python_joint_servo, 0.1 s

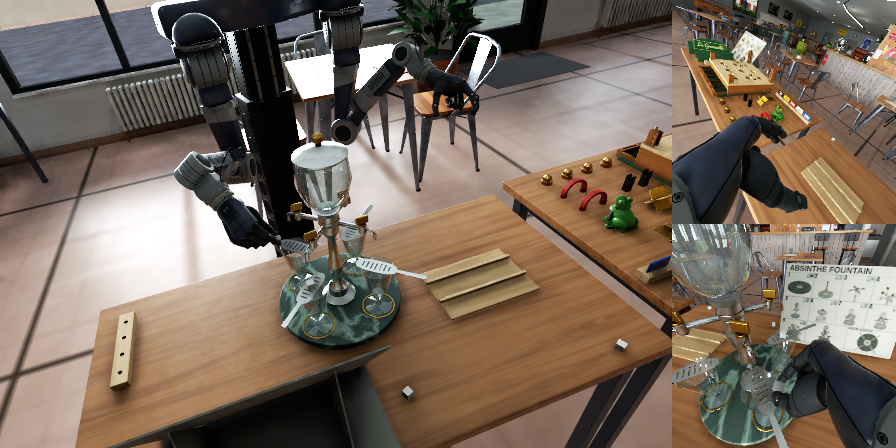R joints 5 4 30 111 39 -84 0, 447 -253 182, 16 58 -80, 96 -26 1, 4, tips 15 32 125, 16 58 126, 7 44 64, -10 42 58, -22 41 52. L joints -24 3 66 134 29 -80 41, 431 325 313, 67 -46 -58, -57 -82 0, 85, tips 15 4 124, 24 -96 126, 7 -96 125, -10 -40 66, -21 -39 59. Torso joints 593. Base. Camera 1172 -470 765, -70 37 -61, 53 84 -10
right.servo_j([0.079, 0.075, 0.523, 1.944, 0.681, -1.474, 0.000])
right.gripper.move(0.004)
right.move_thumb(0.015, 0.032, 0.125)
right.move_index(0.016, 0.058, 0.126)
right.move_middle(0.007, 0.044, 0.064)
right.move_ring(-0.010, 0.042, 0.058)
right.move_little(-0.022, 0.041, 0.052)
left.servo_j([-0.413, 0.061, 1.160, 2.334, 0.512, -1.396, 0.708])
left.gripper.move(0.085)
left.move_thumb(0.015, 0.004, 0.124)
left.move_index(0.024, -0.096, 0.126)
left.move_middle(0.007, -0.096, 0.125)
left.move_ring(-0.010, -0.040, 0.066)
left.move_little(-0.021, -0.039, 0.059)
torso.move(0.593)
base.move(0.000, 0.000, 0.000)

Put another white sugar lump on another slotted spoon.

right.servo_j([0.029, 0.047, 0.479, 1.942, 0.650, -1.392, 0.056])
right.gripper.move(0.000)
right.move_thumb(0.016, 0.042, 0.122)
right.move_index(0.017, 0.048, 0.123)
right.move_ring(-0.010, 0.041, 0.058)
right.move_little(-0.021, 0.041, 0.052)
left.gripper.move(0.084)
left.move_thumb(0.015, 0.003, 0.124)
